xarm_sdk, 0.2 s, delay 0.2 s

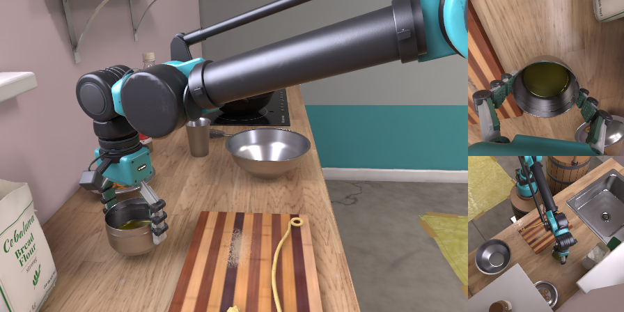R 409 611 50, 0 0 -100, 43 90 0, 103. Camera -90 367 439, 90 10 -43, 10 -99 -3
arm.set_servo_cartesian([409.3, 610.9, 50.2, -179.9, 0.1, 154.4])
arm.set_gripper_position(757)

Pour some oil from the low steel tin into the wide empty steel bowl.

arm.set_servo_cartesian([473.1, 570.9, 91.8, -179.9, -4.6, 147.4])
arm.set_gripper_position(674)
